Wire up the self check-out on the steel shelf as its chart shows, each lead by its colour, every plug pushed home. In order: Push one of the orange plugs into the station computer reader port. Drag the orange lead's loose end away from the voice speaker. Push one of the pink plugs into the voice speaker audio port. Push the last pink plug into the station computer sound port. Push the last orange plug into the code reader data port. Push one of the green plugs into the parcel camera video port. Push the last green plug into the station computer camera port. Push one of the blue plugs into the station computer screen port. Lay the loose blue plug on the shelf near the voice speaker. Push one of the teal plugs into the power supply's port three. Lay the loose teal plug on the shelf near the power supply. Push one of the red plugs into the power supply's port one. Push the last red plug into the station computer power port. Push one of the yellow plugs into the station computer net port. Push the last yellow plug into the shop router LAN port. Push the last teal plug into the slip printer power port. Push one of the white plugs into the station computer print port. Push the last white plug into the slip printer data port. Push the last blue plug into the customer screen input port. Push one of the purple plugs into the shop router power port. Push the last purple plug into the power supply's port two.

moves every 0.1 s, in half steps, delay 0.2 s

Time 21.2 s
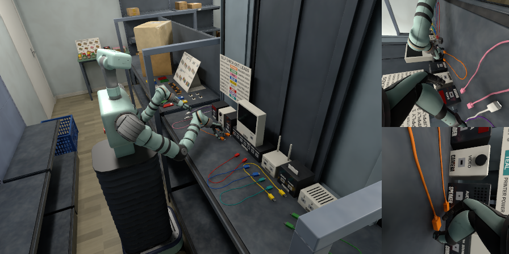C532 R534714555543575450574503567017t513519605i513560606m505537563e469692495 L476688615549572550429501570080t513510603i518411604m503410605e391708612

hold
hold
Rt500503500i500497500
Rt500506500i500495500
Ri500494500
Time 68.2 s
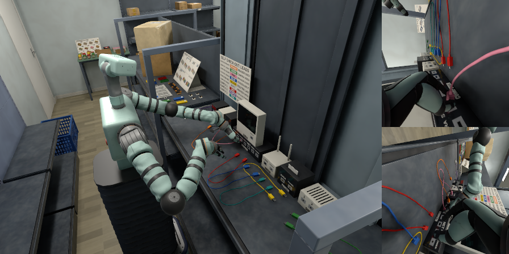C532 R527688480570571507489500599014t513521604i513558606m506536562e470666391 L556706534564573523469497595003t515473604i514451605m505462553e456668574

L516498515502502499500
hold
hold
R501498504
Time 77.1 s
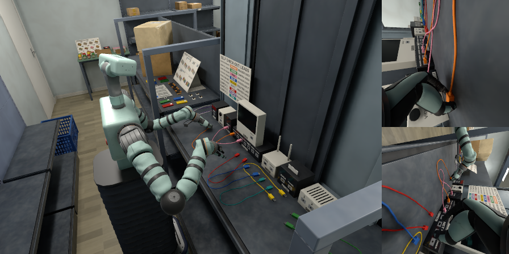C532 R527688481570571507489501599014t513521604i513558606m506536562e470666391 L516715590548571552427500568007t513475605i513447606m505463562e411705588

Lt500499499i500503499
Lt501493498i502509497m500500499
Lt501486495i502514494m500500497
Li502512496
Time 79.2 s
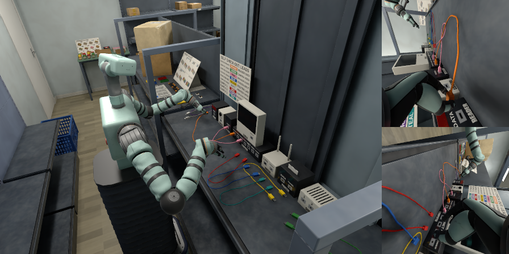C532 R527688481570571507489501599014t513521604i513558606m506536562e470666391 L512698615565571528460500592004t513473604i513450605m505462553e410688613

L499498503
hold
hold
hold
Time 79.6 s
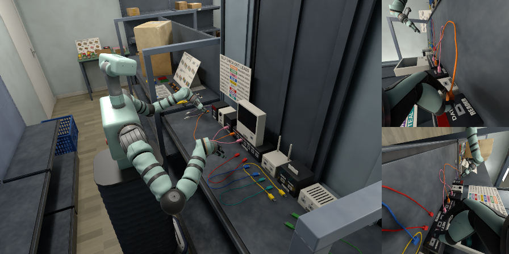C532 R527688481570571507489501599014t513521604i513558606m506536562e470666391 L513699617566571525464501593005t513473604i513449605m505462553e411687613

hold
hold
L499498498
hold
hold
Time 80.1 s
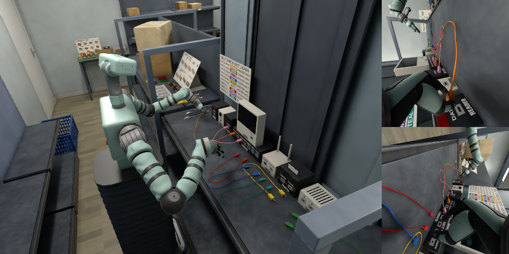C532 R527688481570571507489501599014t513521604i513558606m506536562e470666391 L513699617566571525464501593005t513473604i513449605m505462553e411687613

hold
L505510502499504503500
L513524506496508506500
L518530508495508508500
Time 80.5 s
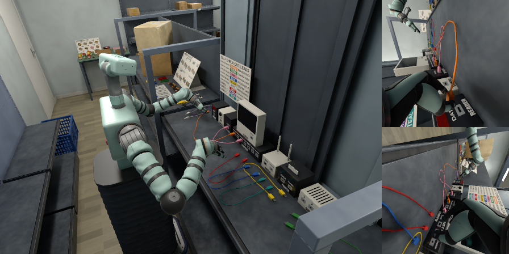C532 R527688481570571507489501599014t513521604i513558606m506536562e470666391 L514700617566571524465501594005t513473604i513449605m505462553e412687613

L521528509497506508500t499492498i501507498
L518516508500504504500t500491498i502509497
L513504506t500489497i502511496
L505496502500500500500t500491498i501509497
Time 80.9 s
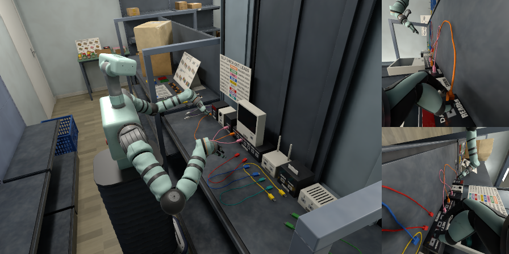C532 R527688481570571507489501599014t513521604i513558606m506536562e470666391 L518706619563575519470502595005t513473604i513449605m505462553e419684612

Lt500494498i500507498
hold
L498498501
Li501507498
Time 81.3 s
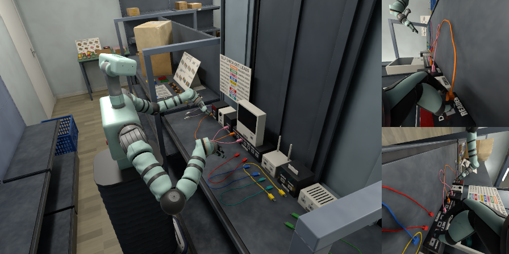C532 R527688481570571507489501599014t513521604i513558606m506536562e470666391 L519706619563575519470502595005t513473604i513449605m505462553e420683611

hold
L501496502
L503496503
L508496503
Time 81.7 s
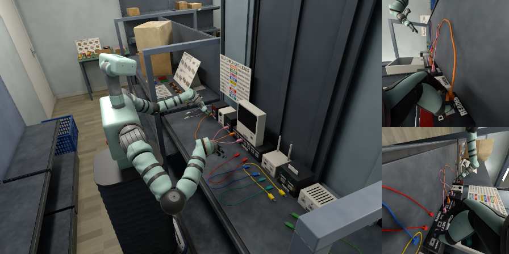C532 R527688481570571507489501599014t513521604i513558606m506536562e470666391 L520706620563575519470502595005t513473604i513449605m505462553e420683611

L510496505
L510496505
L508496503
Lt500492498i502509497
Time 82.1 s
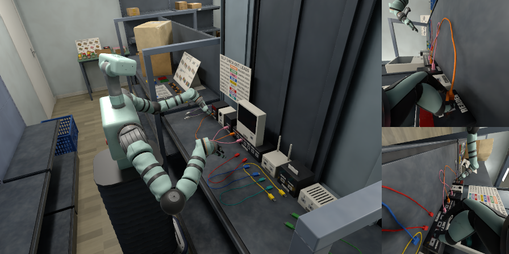C532 R527688481570571507489501599014t513521604i513558606m506536562e470666391 L522706620563575519470502595004t513473604i513449605m505462553e423682611

Lt499493499i501507498
L501498504t499492498i501509497
Lt499490497i501511496
Lt500488496i502513495
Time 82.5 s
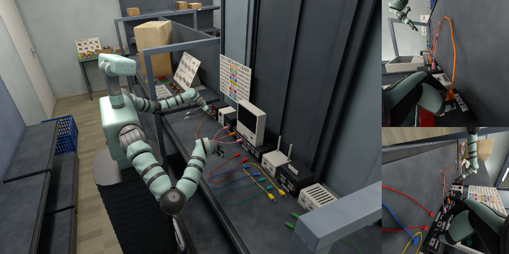C532 R527688481570571507489501599014t513521604i513558606m506536562e470666391 L522706621563575519470502595004t514473604i513449605m505462553e424681611

L501498502t500487496i503514495
L503498501t500483494i503518493
L506498504t501477491i504524489
L511498506500502500500t500476490i504525488
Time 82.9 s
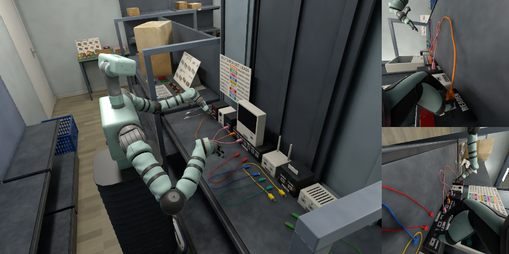C532 R527688481570571507489501599014t513521604i513558606m506536562e470666391 L522706621563575519470502595004t514472604i513449605m505462553e424681611

L515496507
L516496509500502500500
L513500506
hold
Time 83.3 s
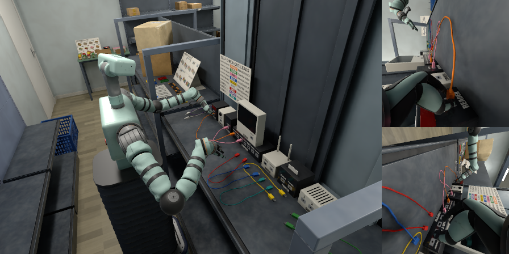C532 R527688480570571507489501599014t513521604i513558606m506536562e470666391 L524706622563576517471502596003t515471604i514449605m505462553e427679610

hold
L505498502t499488496i501514495
L503498501t500501500i500501500
L501500502i500499500
Lt500501500i501498500
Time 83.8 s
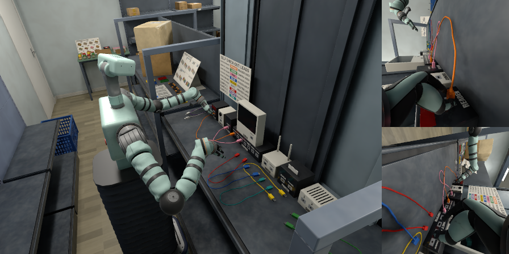C532 R527688481570571507489501599014t513521604i513558606m506536562e470666391 L524706621563576518472501596003t515472604i513449605m505462553e427679610

Lt500502500i501498500
Lt500503500i500498500
Lt498506500i499496500m500501503
Lm500500505
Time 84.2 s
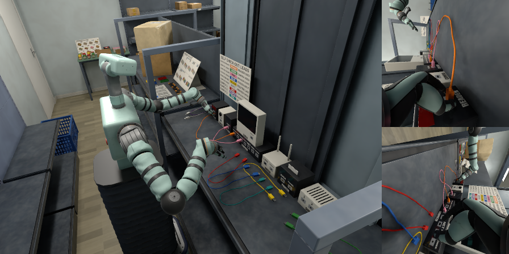C532 R528688481570571507489501599014t513521604i513558606m506536562e470666391 L525706622563576518471502596008t516474604i514446606m505462553e427679610

L493494498t498504500m500500505
L490490495m500500505
L483484494m500500503
L474476493500498500500
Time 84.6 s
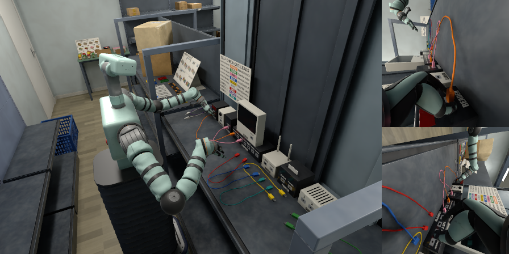C532 R527688481570571507489501599014t513521604i513558606m506536562e470666391 L524706622563575518471502596014t514479604i513442606m505462558e426680611

L465464488500494500500m500500502
L461458483502490499500
L466462485502492499500
L476472488500494500500m500500501
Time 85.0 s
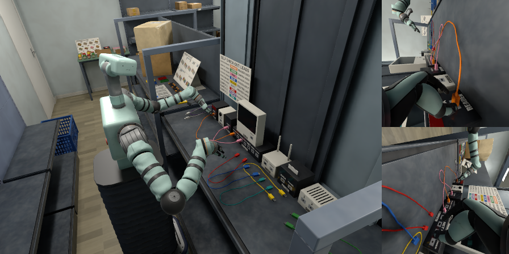C532 R527688481570571507489501599014t513521604i513558606m506536562e470666391 L518700619563575520468501595014t514480604i513442606m505463561e417682614

L489484494
Lm500501501
L498496501
L497496499
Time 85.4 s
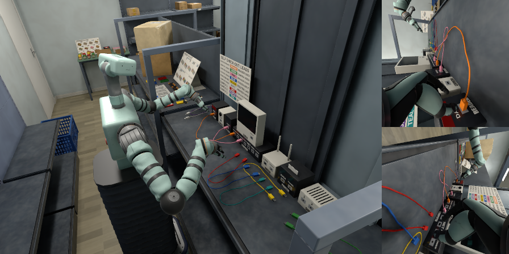C532 R527688481570571507489501599014t513521604i513558606m506536562e470666391 L514695617562575523464500593014t514480604i513442606m505463562e415682616

R497496499t500499500i500501500
R504496488500504500500
R516496475501508502500t500498500i500502500
R528496455500514504500
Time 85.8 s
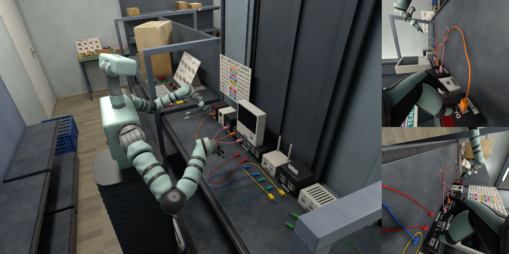C532 R528688480570571507490501599015t513520604i513558606m506536562e470665390 L514695617562575523464501593014t514480604i513442606m506464562e414682616

R538498436500520504500
R546498425500524504500
R550498419500524506500e482480481
R552498418500526506500
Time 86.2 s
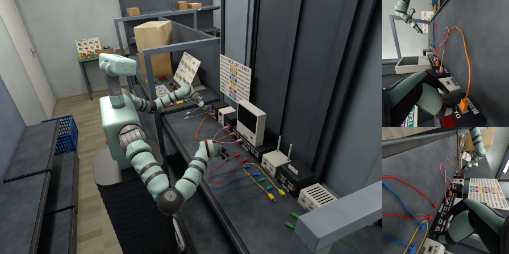C532 R535688469568573499502500600017t513519604i513560606m506537562e466660386 L514695617562575523464501593014t514480604i513442606m506464562e414682616

R553500420500526504500
R552502416500526504500
R551502414501528504500
R552504416501528504500
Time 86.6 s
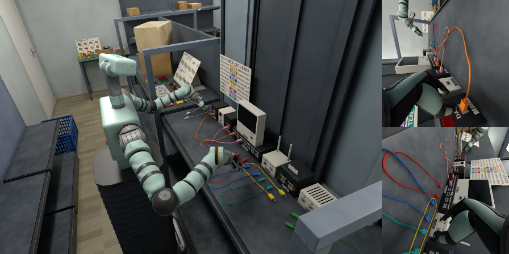C532 R548689448562577485523500597017t513519604i513560606m506537562e464656383 L514695617562575523464501593014t514480604i513442606m506464562e415682616

R552506418500526504500e506504504
R550506419500526506500e512508508
R549508421502526506500
R550510423501526504500
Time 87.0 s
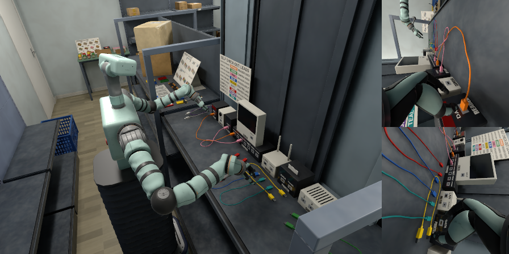C532 R558691432556579476539500592017t513519604i513560606m506537562e465655384 L514695617562575523464501593014t514480604i513442606m506464562e415682616

R552514422501526504500
R551516421501526504500
R550516423501526504500
R548516428501526502500
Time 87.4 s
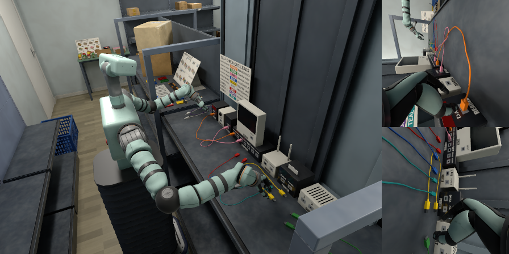C532 R570694414547582468556500583017t513519604i513560606m506537562e470657387 L514695617562575523464500593014t514480604i513442606m506464562e414682616

R544518436503522501500
R532514454501516502500
R519508471500510500500
R506502489500506500500
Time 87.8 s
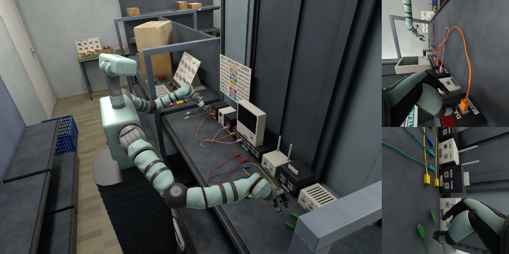C532 R580699398538585463570500572017t513519604i513560606m506537562e477660394 L514695617562575523464500593014t514480604i513442606m506464562e414682616

hold
R496496501497500499500
hold
R498498501
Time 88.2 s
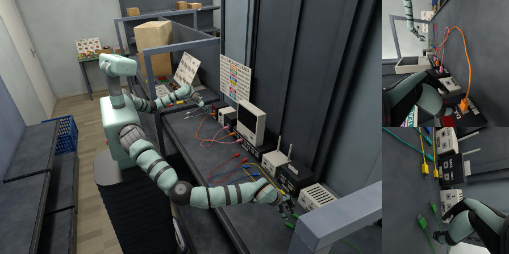C532 R582700396537585461572500569017t513519604i513560606m506537562e478660395 L514695617562575523464500593014t514480604i513442606m506464562e414682616

R501508502
R504522500500498500500
R506536500500494500500
R506546500500494500500
